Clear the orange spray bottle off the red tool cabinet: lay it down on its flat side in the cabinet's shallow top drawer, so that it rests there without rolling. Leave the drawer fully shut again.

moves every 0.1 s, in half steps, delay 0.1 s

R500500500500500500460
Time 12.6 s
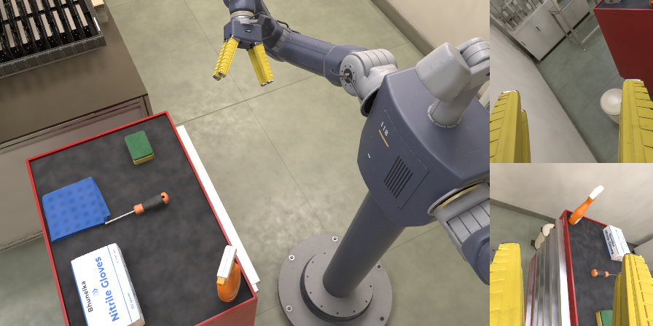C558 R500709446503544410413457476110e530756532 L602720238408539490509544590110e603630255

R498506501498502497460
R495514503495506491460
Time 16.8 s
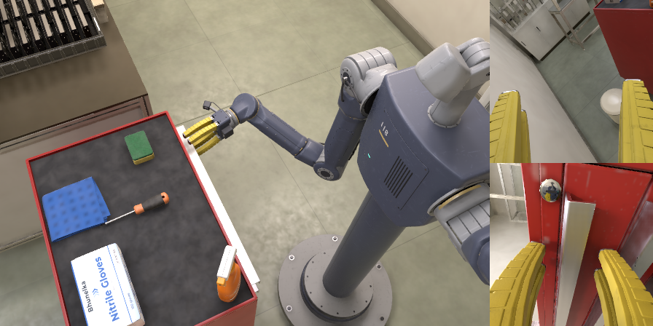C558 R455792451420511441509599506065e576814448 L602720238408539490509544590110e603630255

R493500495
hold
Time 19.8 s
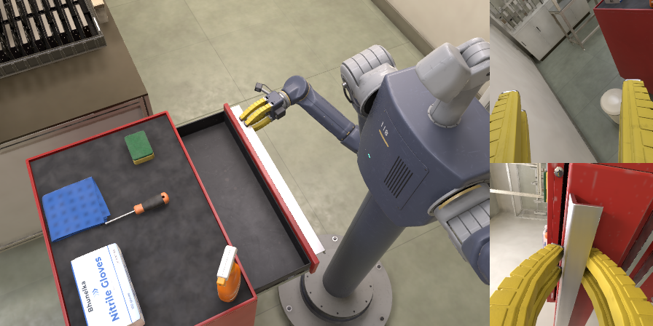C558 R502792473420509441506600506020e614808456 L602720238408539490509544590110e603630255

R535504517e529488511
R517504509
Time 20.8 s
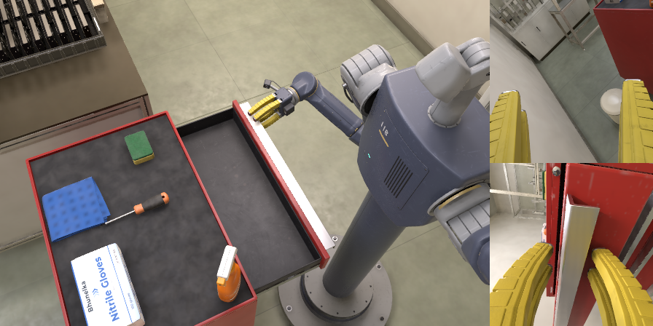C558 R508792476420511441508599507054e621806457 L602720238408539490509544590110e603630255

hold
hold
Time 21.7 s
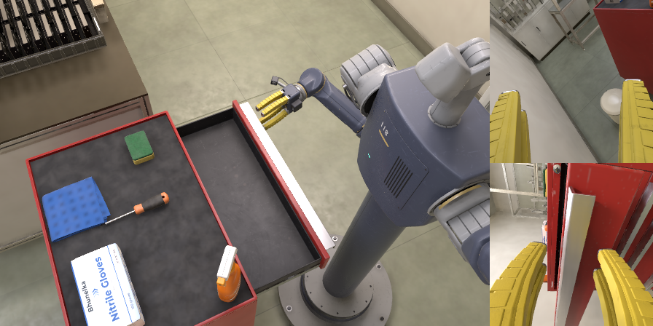C558 R516790479420512441510599507062e626803459 L602720238408539490509544590110e603630255

R529422507506492490500e510486554
R512404505507490487500
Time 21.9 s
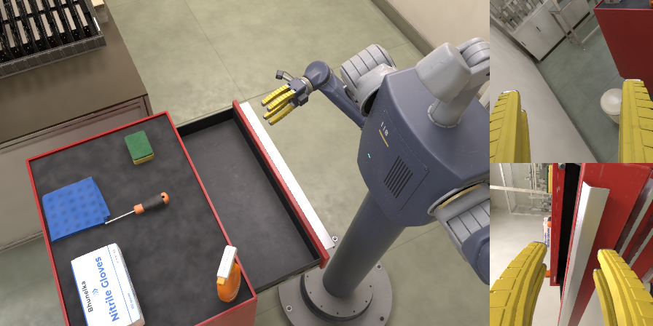C558 R521784480422516439513599509062e630801462 L602720238408539490509544590110e603630255

R495400512507488484500
R481406515510486481540
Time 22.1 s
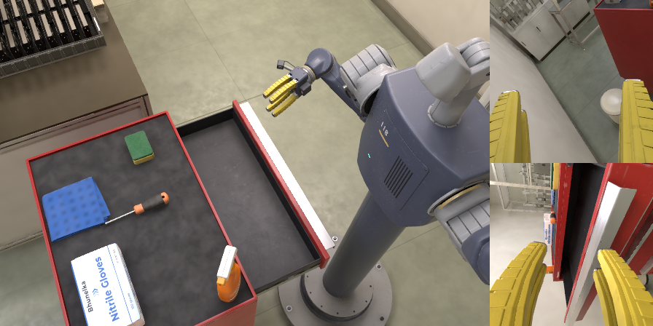C558 R522773481425522437518598512062e630799471 L602720238408539490509544590110e603630255

R457426513510486476540
R437448503509488472540e396468647
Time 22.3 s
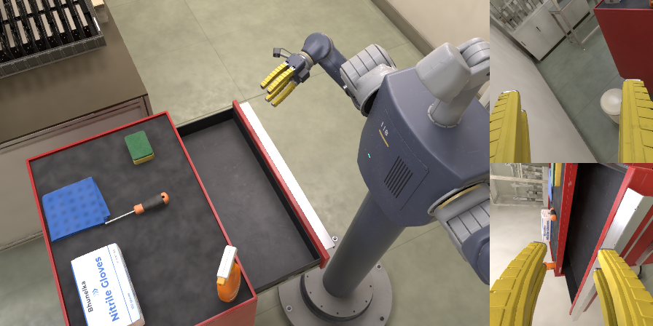C558 R519764483431530434525595518063e625797486 L602720238408539490509544590110e603630255

R419468481510490469540e373466630
R408480462511492466530e358460616
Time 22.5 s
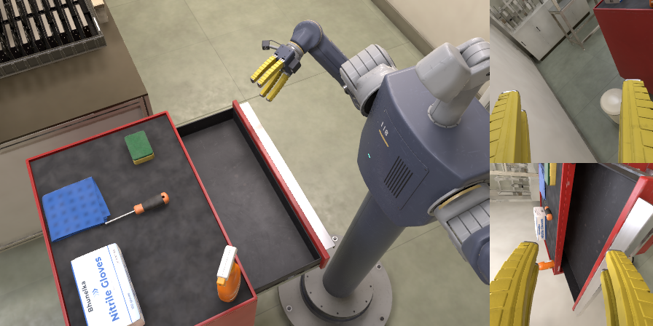C558 R511759483438540433535591522086e615793503 L602720238408539491509544590110e603630255

R408484441511494466500
R412482425509494467500
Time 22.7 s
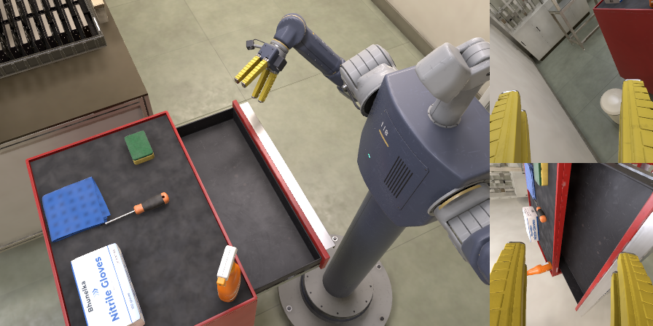C558 R501757478446550433546585527102e600789516 L602720238408539491509544590110e603630255

R424478412509494470500
R438476404508494473500
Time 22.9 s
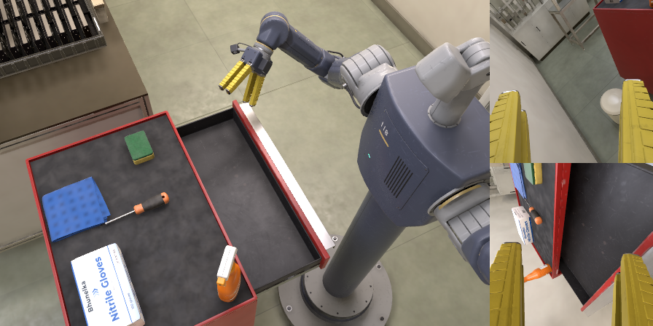C558 R492755469454559433555578531110e582783525 L602720238408539491509544590110e603630255

R455474399509496475500
R468476397507496476500
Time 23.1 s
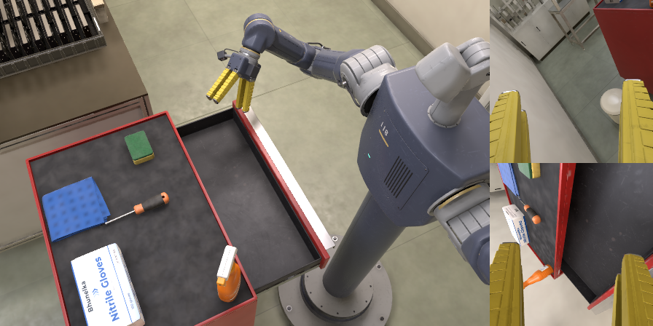C558 R486753459462565434562571534110e565776530 L602720238408539490509544590110e603630255

R483480400507494476500
R498482405505494476500e379434492
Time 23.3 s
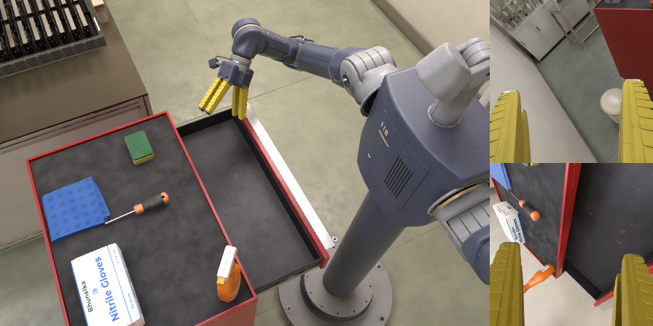C558 R483750448469570436568563537110e548769532 L602720238408539490509544590110e603630255

R507484409506494478500e395422497
R514488419504494479500e410422495
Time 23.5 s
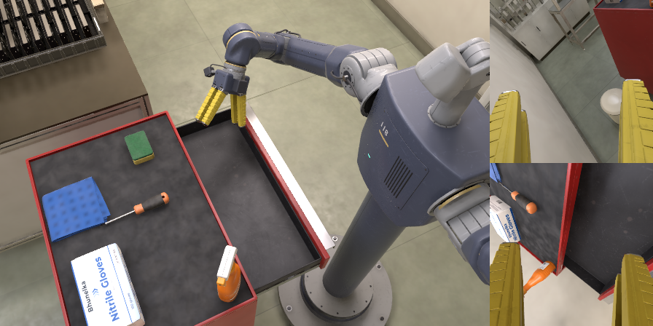C558 R483749438477575438572556540110e535761531 L602720238408539490509544590110e603630255

R519490428504494479500e420440480
R522490428502494478500e420474455
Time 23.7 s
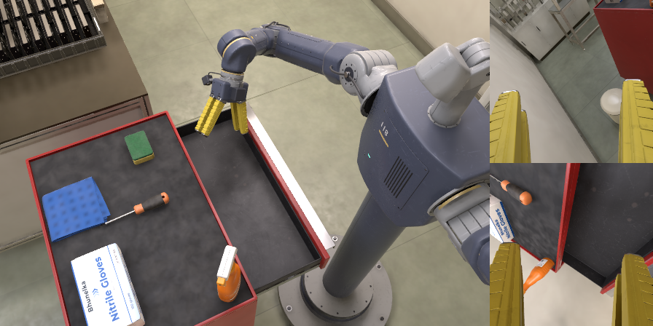C558 R485748430484578440576549543110e525752531 L602720238408539490509544590110e603630255

R521492422504494475500e413498427
R522494417507492471500
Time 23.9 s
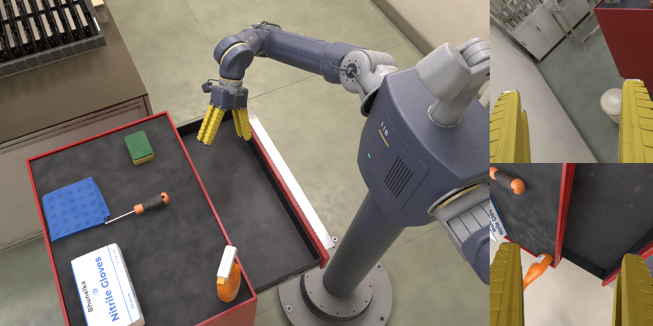C558 R487747422491580441579542545110e516748527 L602720238408539490509544590110e603630255

R517494411508490468500
R506496400508484468500
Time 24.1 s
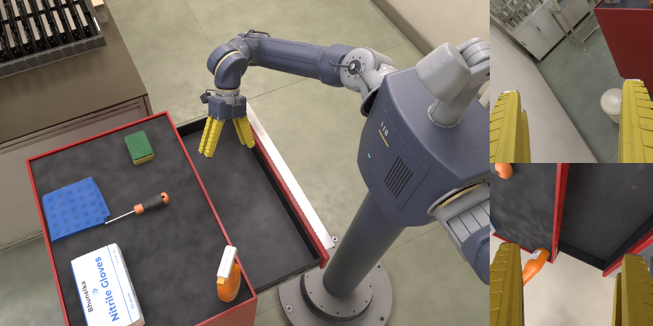C558 R489746413502582443582531548110e506748517 L602720238408539490509544590110e603630255

R493498389506476469500
R483502383504470475500
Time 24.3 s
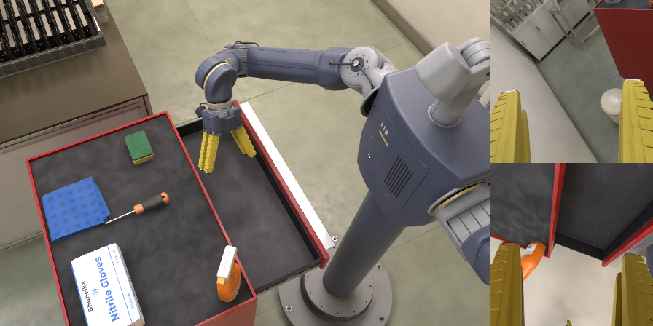C558 R489746402516583446581520554110e496749505 L602720238408539490509544590110e603630255

R476506383503466480500
R473508382500464484500
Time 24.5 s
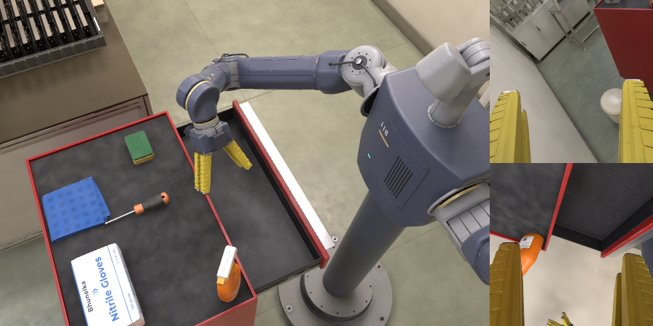C558 R487746390529582451576512564110e488749491 L602720238408539490509544590110e603630255

R472508380498462485500e457480369
R473508382498462488500e463472367
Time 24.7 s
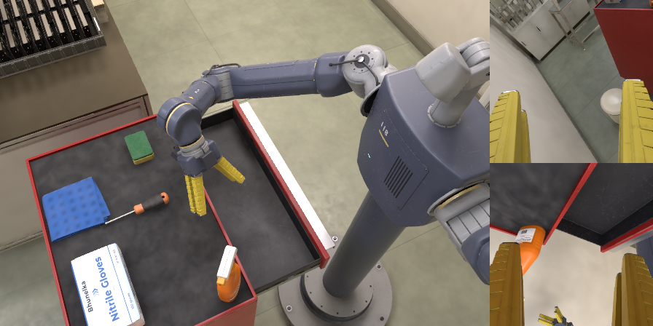C558 R484747377541580456567507574110e482746477 L602720238408539490509544590110e603630255

R473508382498462488500e469460366
R471508383498462488500e475448365
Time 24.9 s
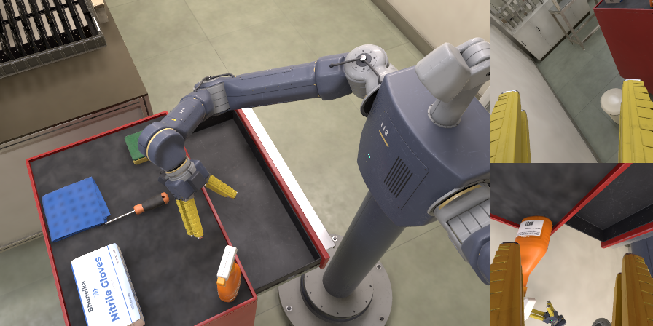C558 R481748365552577463555503583110e477743462 L602720238408539490509544590110e603630255

R472508388496464489500e484440365
R477508401497468490500e493438373
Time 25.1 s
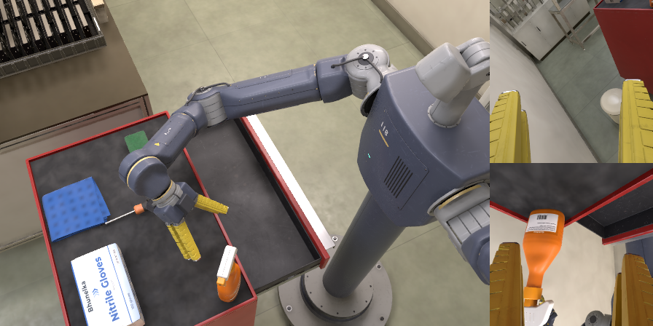C558 R478749352561574471542501591110e474737447 L602720238408539490509544590110e603630255

R480506419498474492500e502442389
R487504443497482495500
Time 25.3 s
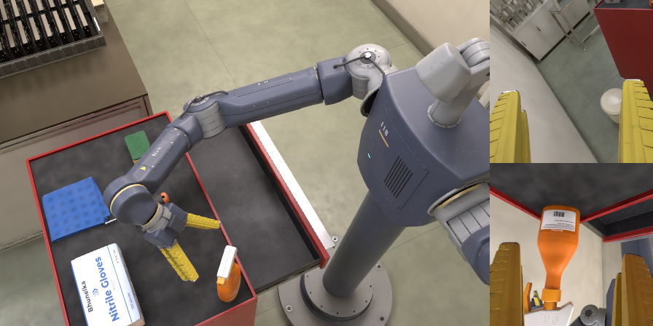C558 R475749340568570479529500596110e473727427 L602720238408539490509544590110e603630255

R491504464499488498500
hold
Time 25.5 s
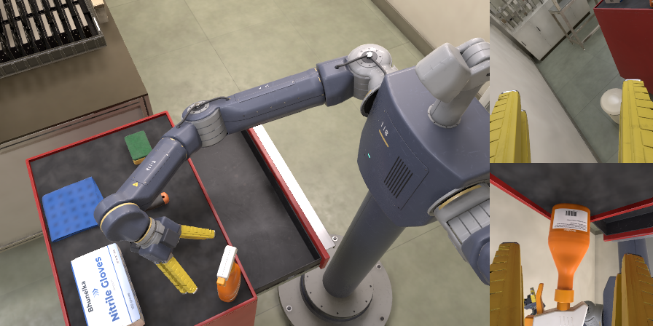C558 R474750337570569482526500597110e474725423 L602720237408539490509544590110e603630255

R497500495498500501500
hold
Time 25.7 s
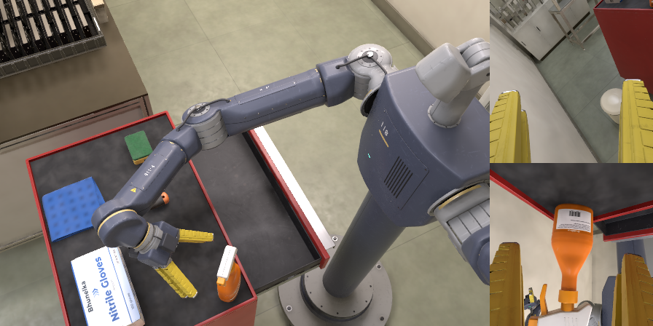C558 R474750335570569483524499597110e474723420 L602720237408539490509544590110e603630255

hold
R506508499
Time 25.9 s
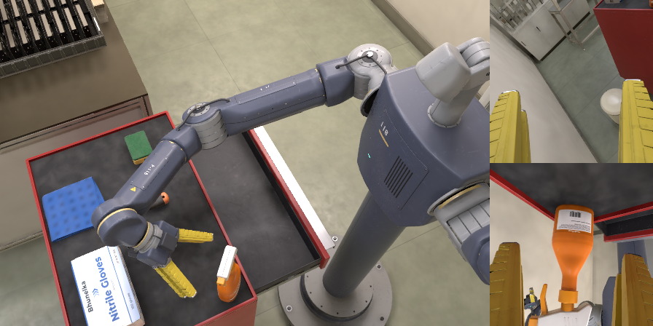C558 R474750335570569482524500597110e474723420 L602720238408539490509544590110e603630255

R515514498
R526524497
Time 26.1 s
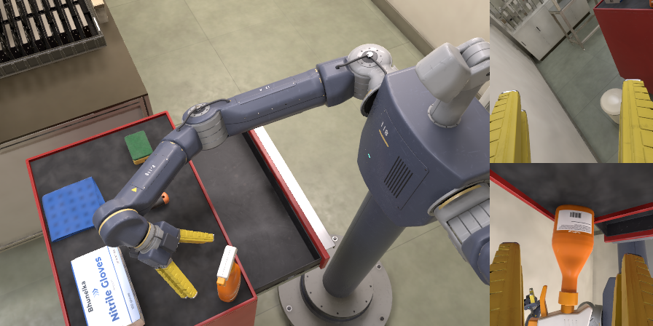C558 R475751335570569482525500597110e474724420 L602720238408539490509544590110e603630255

R534532495
R544542492
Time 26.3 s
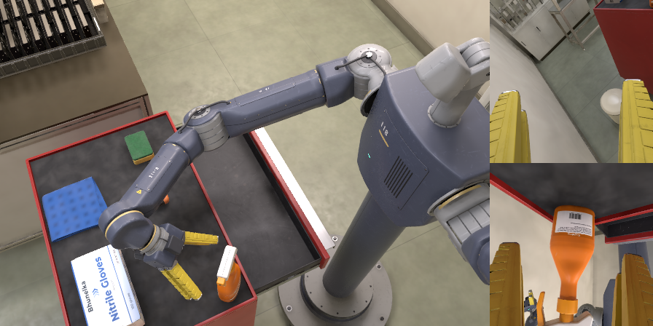C558 R478754335570569482525500597110e475727421 L602720238408539490509544590110e603630255

R548544492500502500500
R546542493
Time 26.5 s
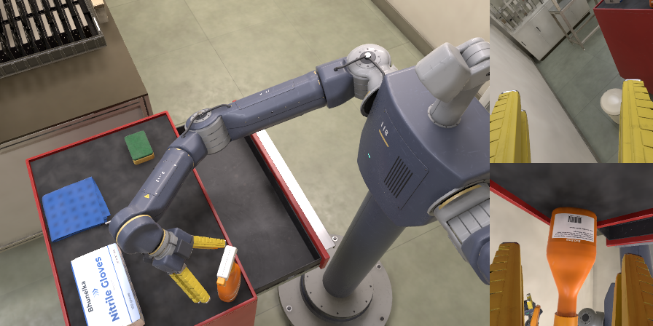C558 R483758334570569482525500597110e476731422 L602720238408539490509544590110e603630255

R540538494
R530528492
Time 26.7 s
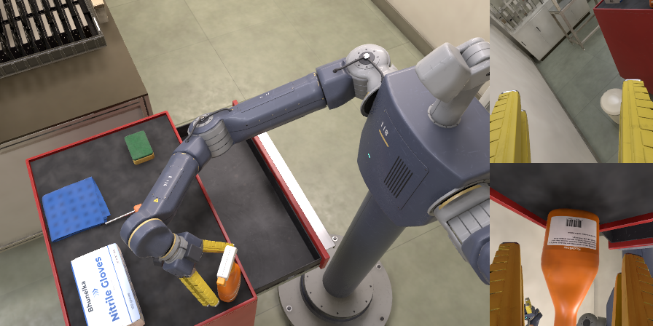C558 R487763333569570482526500597110e477737423 L602720238408539490509544590110e603630255

R522518495
R512512498
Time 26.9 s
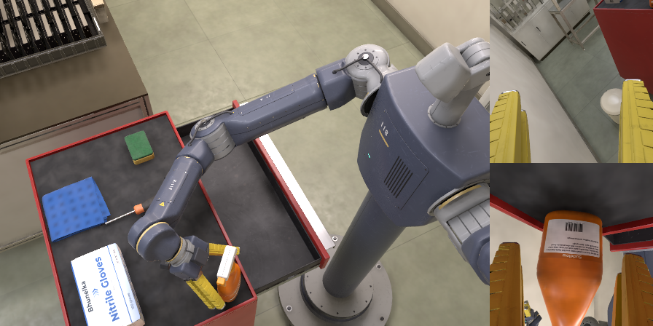C558 R490765332570570482526500597110e479741423 L602720238408539490509544590110e603630255

R506508499
R502504499
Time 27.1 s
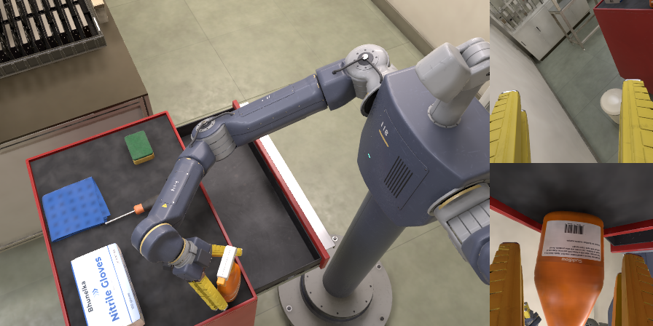C558 R491767332569570482525500597110e479742423 L602720238408539490509544590110e603630255

hold
R500500500500500500460
R500500500500500500460
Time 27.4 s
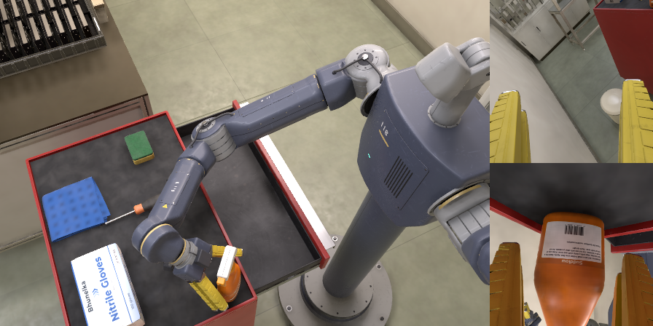C558 R492767332570569482525500597110e479742423 L602720238408539490509544590110e603630255

R500500500500500500460
hold
hold
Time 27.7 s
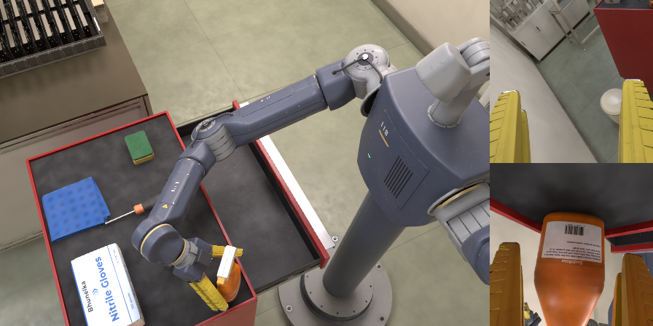C558 R492767332570569482525500597110e479742423 L602720238408539490509544590110e603630255

R500500500500500500460
R500500500500500500460
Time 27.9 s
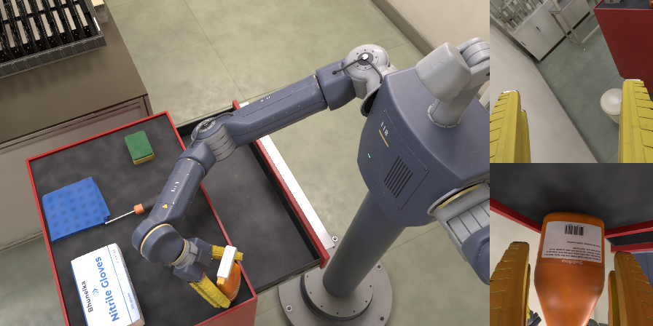C558 R492767332570569482525500597090e479742423 L602720238408539490509544590110e603630255

R500500500500500500460
R500500500500500500490
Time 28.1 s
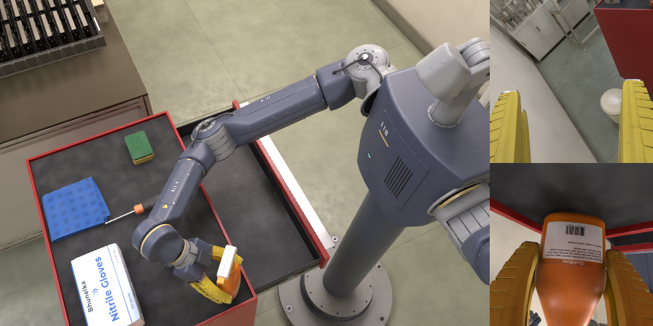C558 R492767332569570482525500597076e479742423 L602720238408539490509544590110e603630255

R500500500500500500490
R500500500500500500490
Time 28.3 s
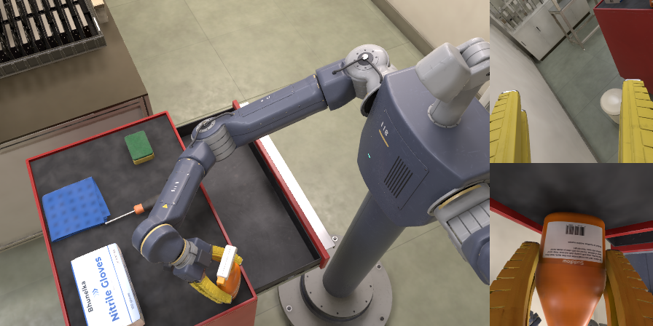C558 R492767332569570482525500597076e479742423 L602720238408539490509544590110e603630255

hold
hold
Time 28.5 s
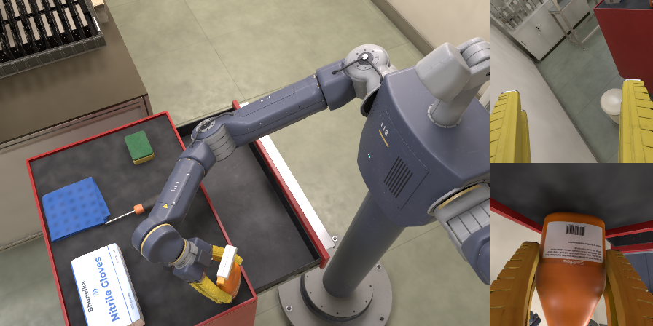C558 R492767332569570482525500597076e479742423 L602720238408539490509544590110e603630255

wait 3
R500496500
R500490500
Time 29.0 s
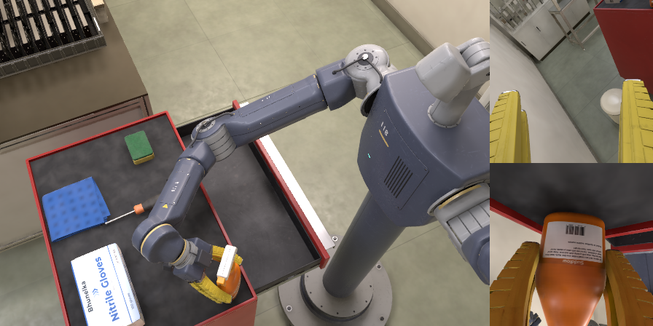C558 R492767332569570482525500597076e479742423 L602720238408539490509544590110e603630255

R502478499
R500464500e498490497
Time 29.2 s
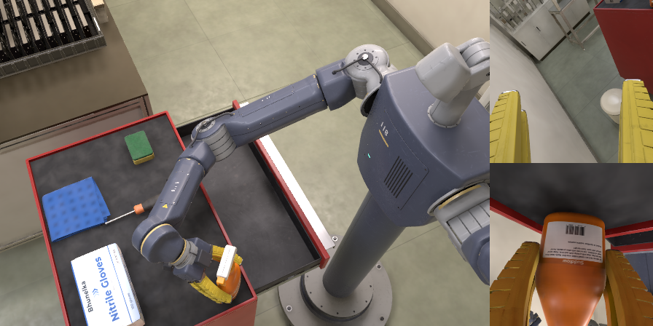C558 R492767332569570482525500597076e479742423 L602720238408539490509544590110e603630255

R500450500
R498442501
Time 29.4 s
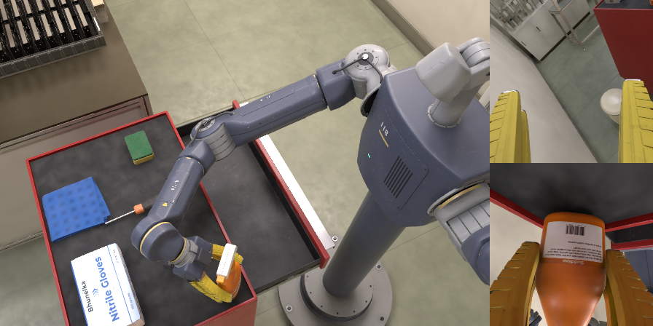C558 R492763332569570482526500597076e479741422 L602720238408539490509544590110e603630255

R498442501
R498450501
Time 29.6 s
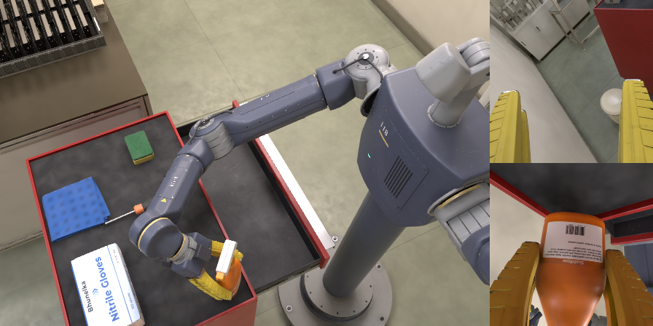C558 R492757332569570482526500597076e478738422 L602720238408539490509544590110e603630255

R500462500
R500474500
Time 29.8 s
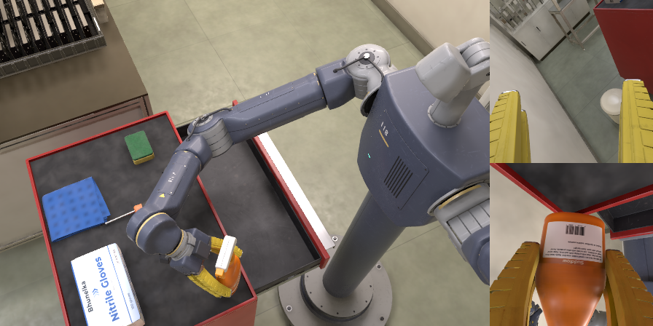C558 R492751332569570482526500597076e477734421 L602720238408539490509544590110e603630255

R500486500
hold
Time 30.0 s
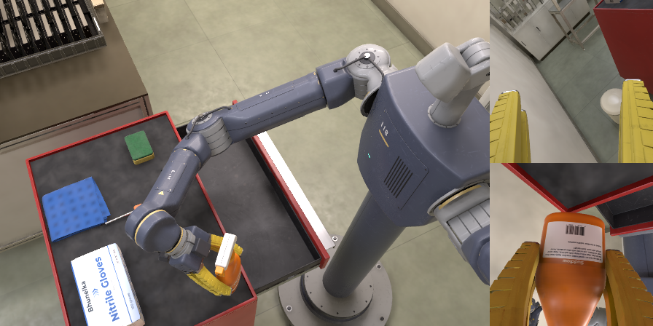C558 R492749332569570482525500597076e477734421 L602720238408539490509544590110e603630255

hold
R505500504497496504500
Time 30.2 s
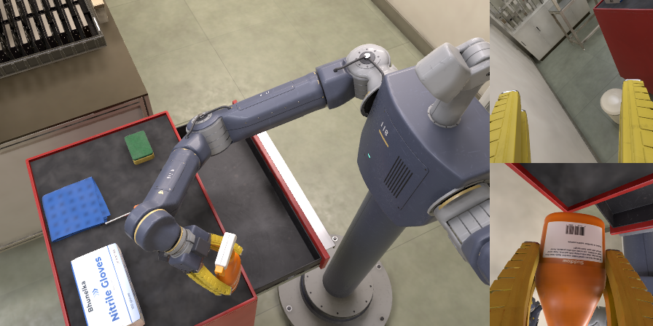C558 R492749332569570482525500597076e477733421 L602720238408539490509544590110e603630255

R510502510494492510500
R520504519492484518500
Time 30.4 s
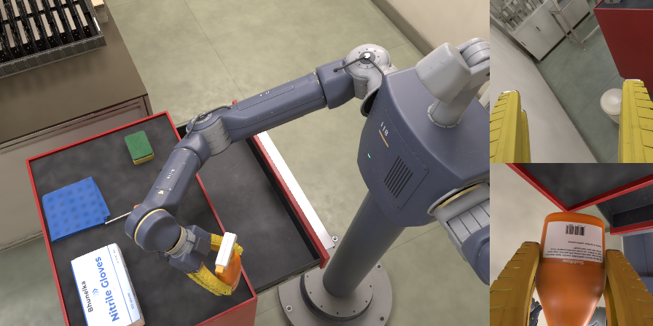C558 R492749332569570482524501597076e476733421 L602720238408539490509544590110e603630255

R528506526489478525500
R535508531484472532500
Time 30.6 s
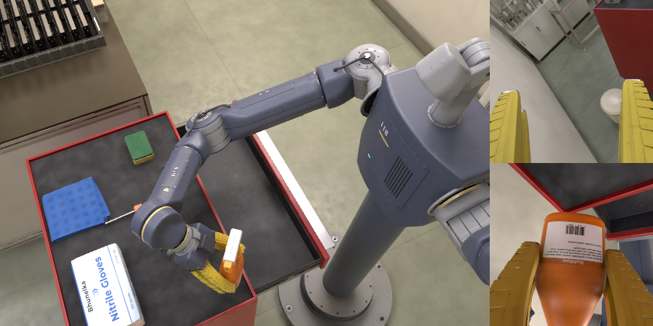C558 R494750334565574483519505598076e476733423 L602720238408539490509544590110e603630255

R541512537482468538500
R545512539481466540500
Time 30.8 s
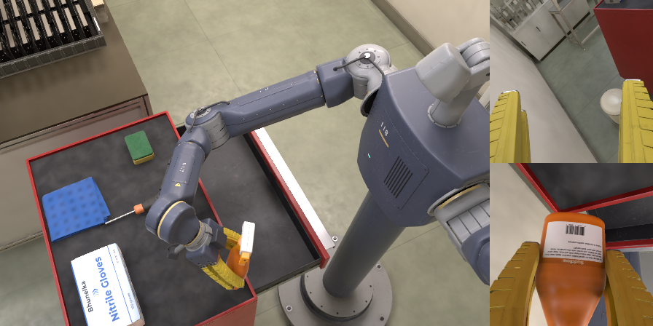C558 R498751337557581485508513599076e475733427 L602720237408539490509544590110e603630255

R544510537480464538500e494496531
R542510538482464538500
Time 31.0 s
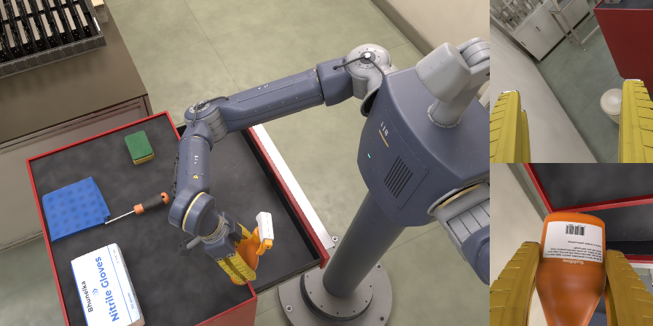C558 R503753341545588485493520598076e474732431 L602720238408539490509544590110e603630255

R538512539482466538500
R532514537478464535500
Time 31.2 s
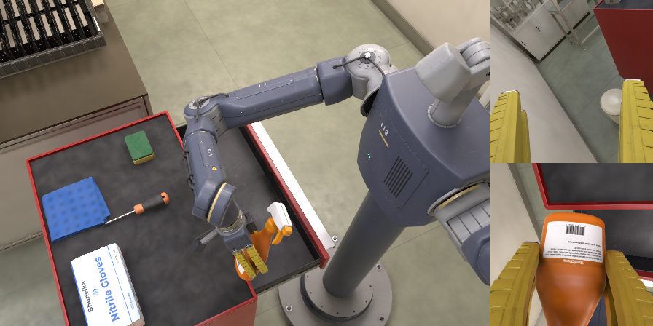C558 R507754345534593484477525594076e474732434 L602720238408539490509544590110e603630255

R523516537475462530500
R513520536475460525500
